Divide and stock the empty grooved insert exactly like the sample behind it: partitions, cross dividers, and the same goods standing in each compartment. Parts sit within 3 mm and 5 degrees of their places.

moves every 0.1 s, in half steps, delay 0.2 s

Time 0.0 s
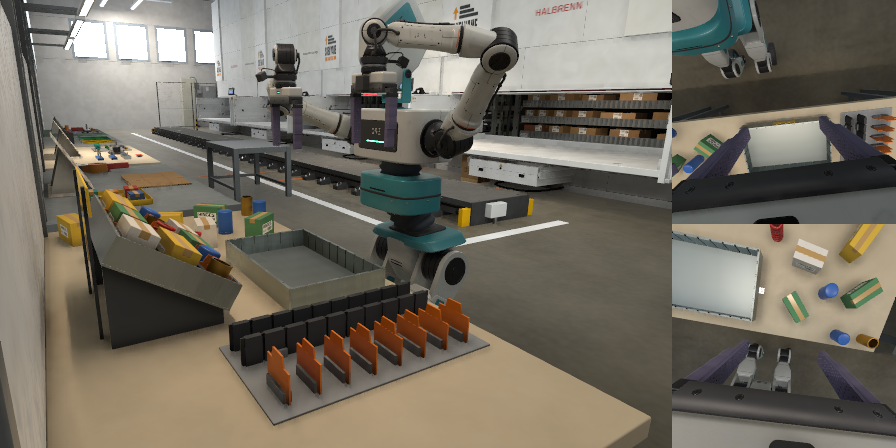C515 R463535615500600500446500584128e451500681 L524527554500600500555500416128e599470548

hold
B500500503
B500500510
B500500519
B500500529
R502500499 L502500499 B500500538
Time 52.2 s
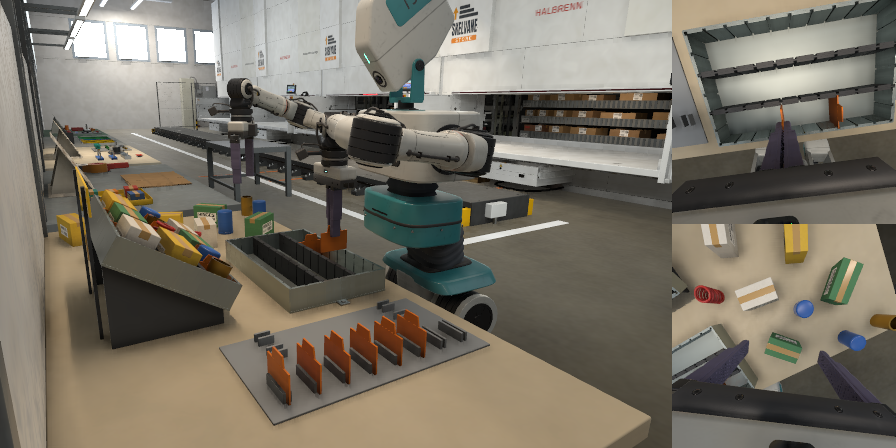C515 R430559610500600500510500600128e470511670 L500582531500600500448500586002e518517457

L502534499
L500544500
L500536500
L500524500
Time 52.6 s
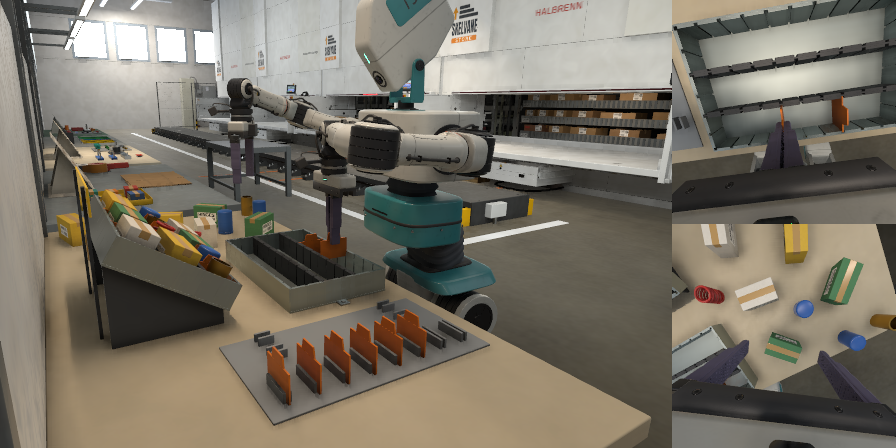C515 R430559610500600500510500600128e470511670 L500588530500600500448500586002e517520457

L500522500
L500520500
L500514500
L500508500
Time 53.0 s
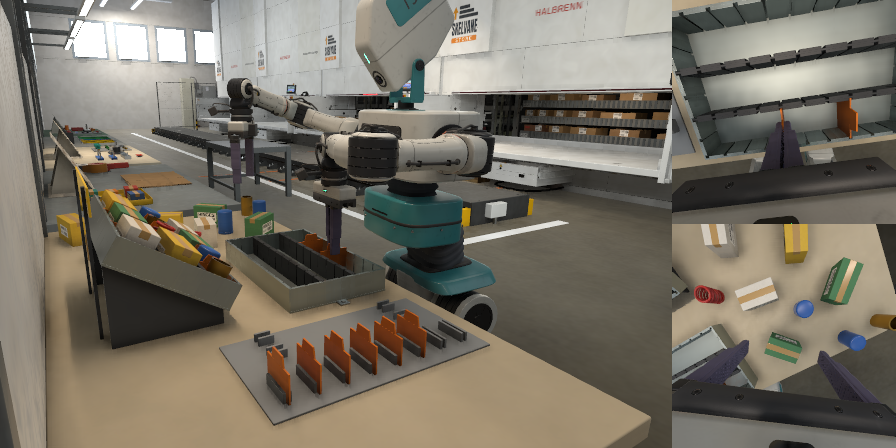C515 R430559610500600500510500600128e470511670 L500594530500600500448500586002e517524457

hold
hold
L500500500500500500522
hold
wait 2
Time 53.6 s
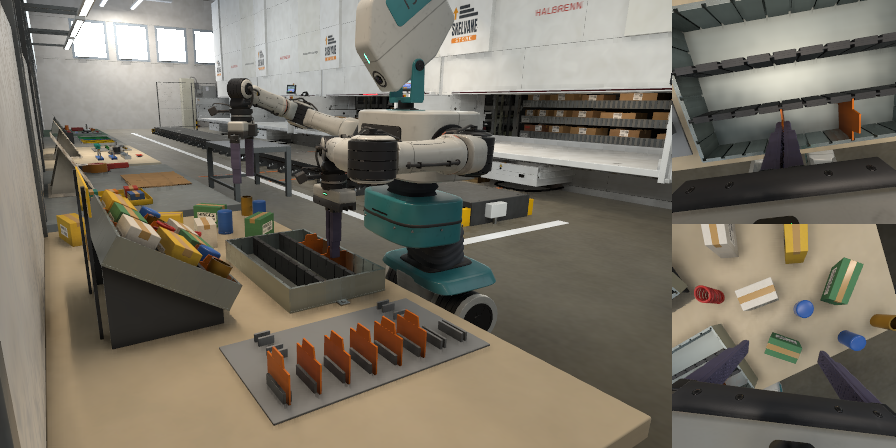C515 R430559610500600500510500600128e470512670 L500595531500600501448500586002e517525457

hold
hold
L500498500
L500484500
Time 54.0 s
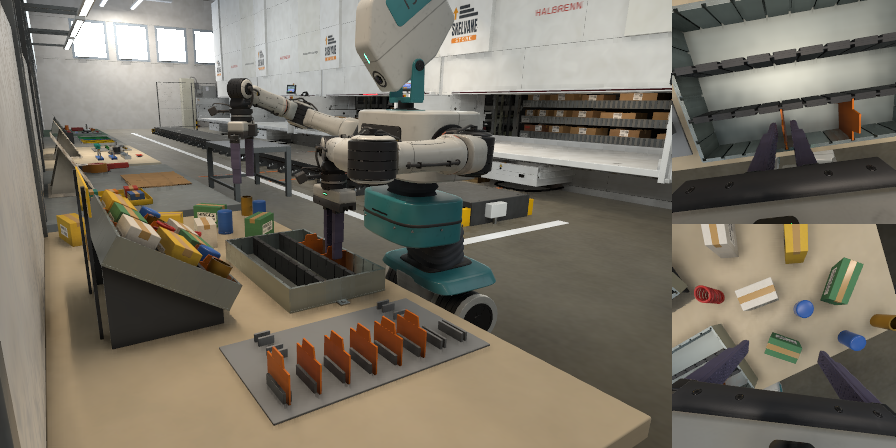C515 R430559610500600500510500600128e470511670 L500595531500600500448500586024e517525457

L501466497
L503440489
L507422474500496500500
L520436449499486498500e547460458
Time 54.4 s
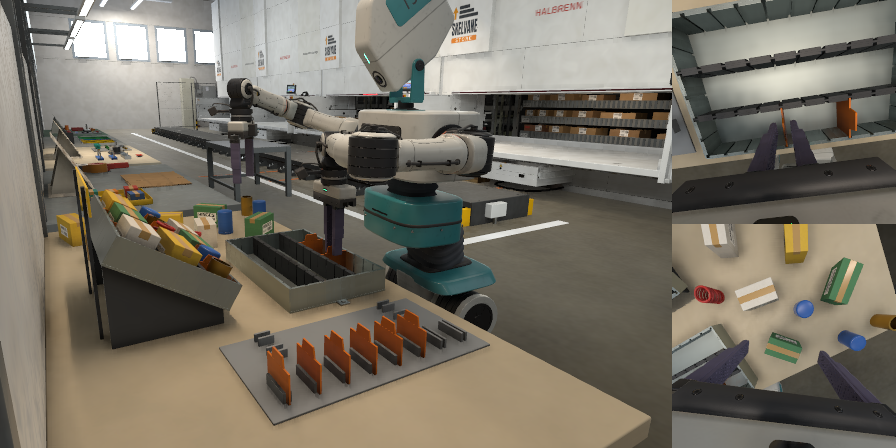C515 R430559610500600500510500600128e470511670 L500591530500600501449499586024e517523457

L527464426499474498500
L528484424500466500500
L527494426500464500500
L525498430499464498500
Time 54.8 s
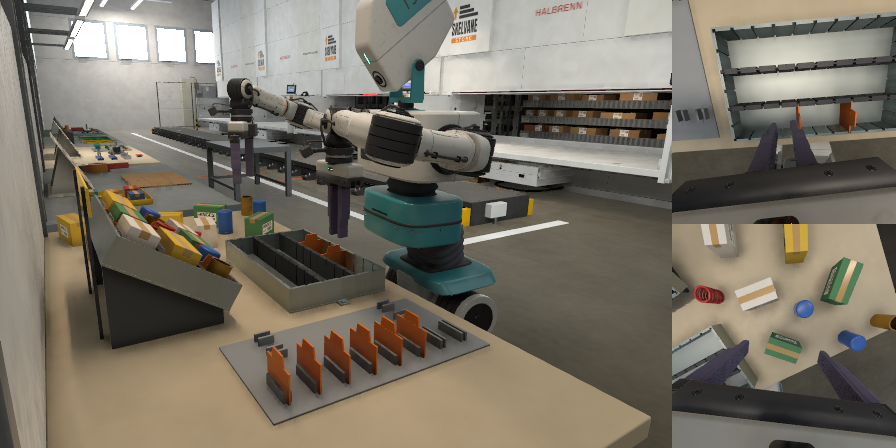C515 R430560610500600500510500600128e470512670 L504578520500600500440500580024e527516448

L525500430499464498500
L525502430499462498500
L525502430499462498500
L526500432499464498500
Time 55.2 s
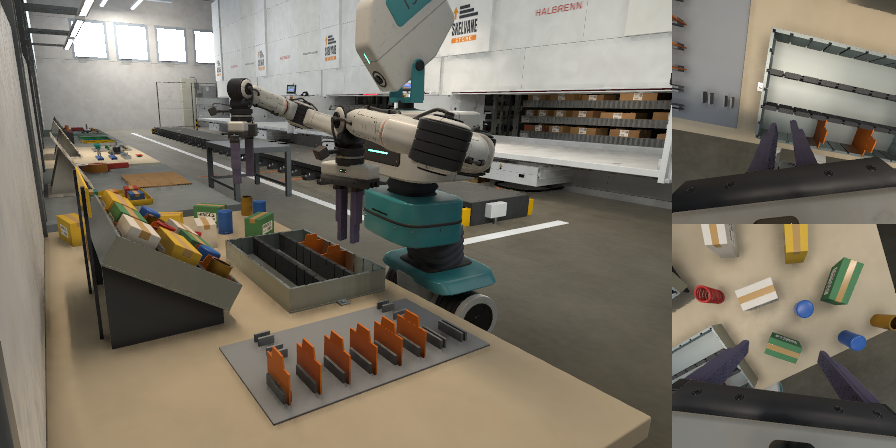C515 R430559610500600500510500600128e470512670 L509577504499600501420499560024e545517438

L524500433498464501500
L523500431498464501500
L525500430499464498500
L525500430499462498500
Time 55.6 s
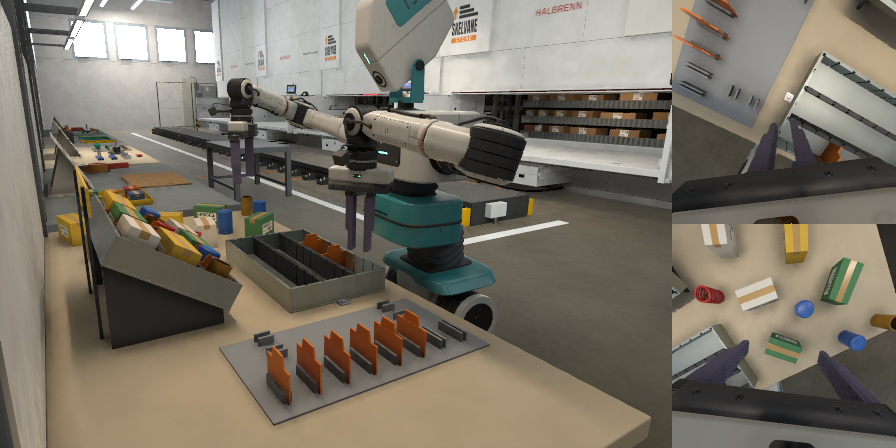C515 R430559610500600500510500600128e470512670 L515578489499600501406499535024e564520432

L525500430499462498500
L525500430499464498500
L523500431498464501500
L523500431498464501500
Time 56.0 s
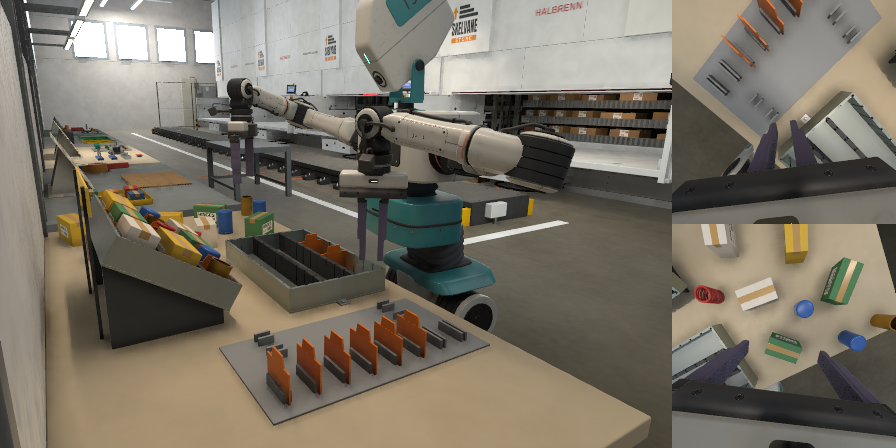C515 R430559610500600500510500600128e470512670 L520578473500600501400500507024e581523431

L525498430499464498500
L525500430499462498500
L525500430498462501500
L527500426498464501500
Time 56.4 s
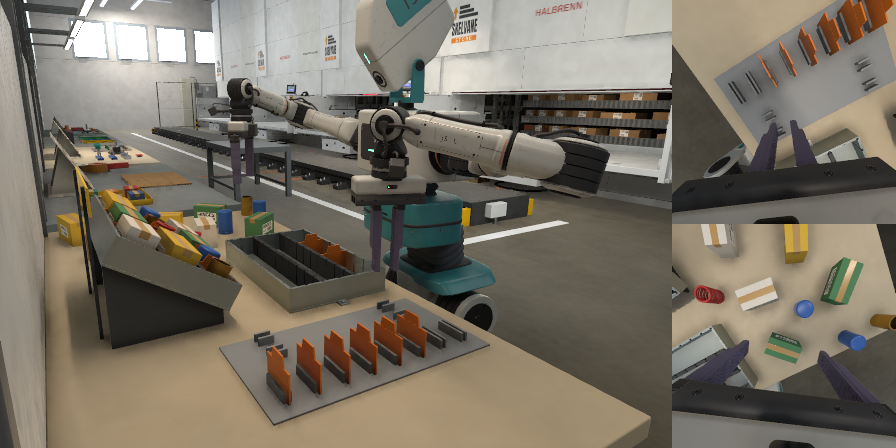C515 R430559610500600500510500600128e470512670 L525577458500600501402500479024e595525433

L528502424499468498500
L523510431499478498500
L520518445499488498500
L511520469
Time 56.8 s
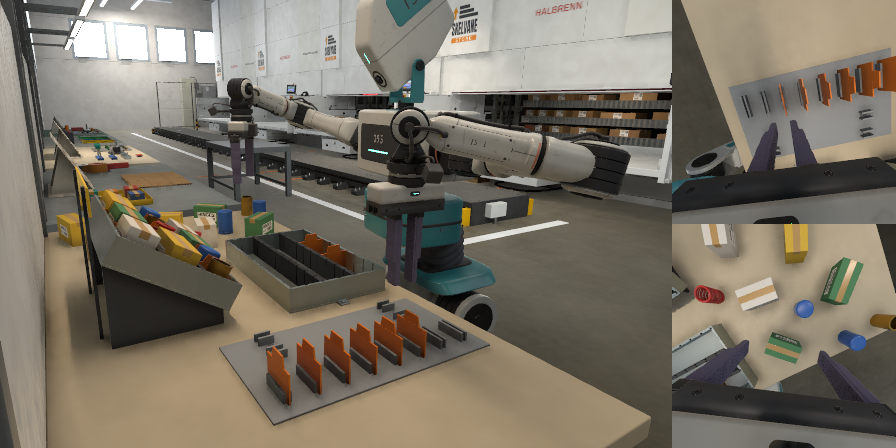C515 R430559610500600500510500600128e470512670 L531578442500600501412500453024e605526436

L503518489498500501500
L500512500
L498506501
L500502500
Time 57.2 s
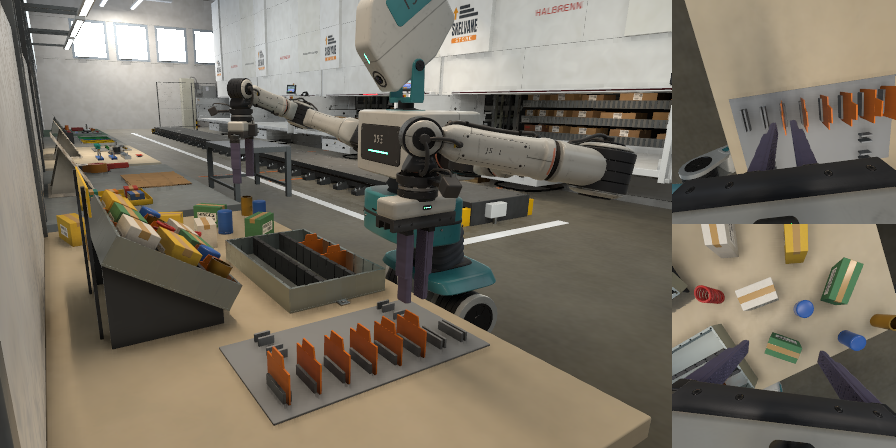C515 R430559610500600500510500600128e470512670 L534582434500600500414500448024e608526438

hold
L500500500
hold
L500502500
L501512502
L503526501
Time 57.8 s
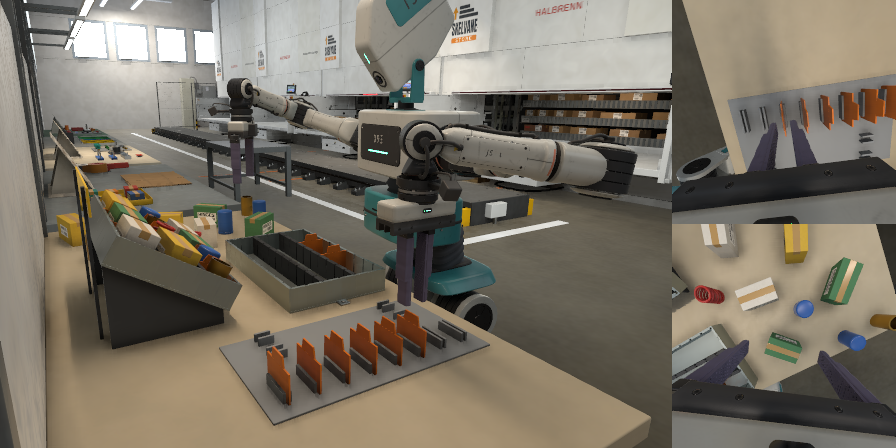C515 R430559610500600500510500600128e470512670 L534583434500600500414500448024e608527438

L503542501
L503552501
L500544500
L500528500
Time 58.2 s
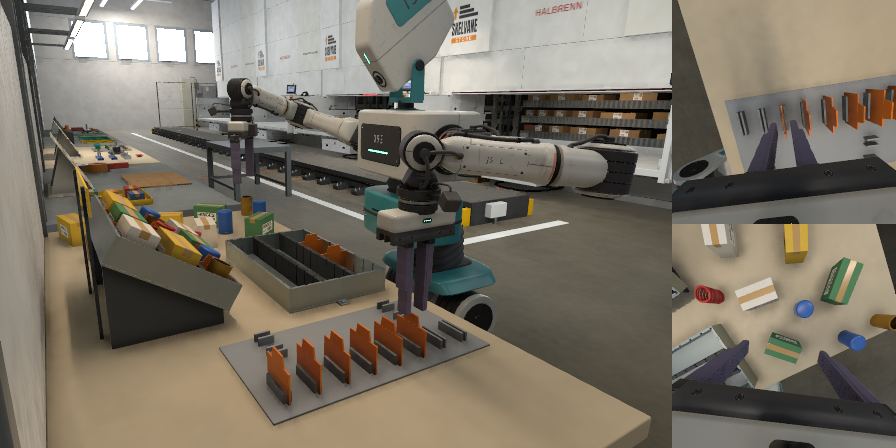C515 R430559610500600500510500600128e470512670 L534588434500600500414500448024e609527438

L500512500
hold
L500500500
L500500500500500500476
